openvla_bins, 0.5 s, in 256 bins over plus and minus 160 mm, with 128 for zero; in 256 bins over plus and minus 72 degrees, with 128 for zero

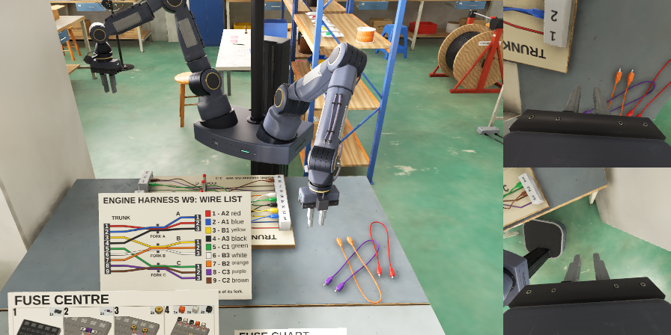R -579 -321 1570, 0 85 52, -97 -13 21, 23. L 200 168 1190, 0 85 52, 99 -8 13, 23. Base. Camera 878, 0 -85 -52

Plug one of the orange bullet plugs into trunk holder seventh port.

128 128 129 128 128 128 54 127 128 128 128 128 128 54 104 158 128
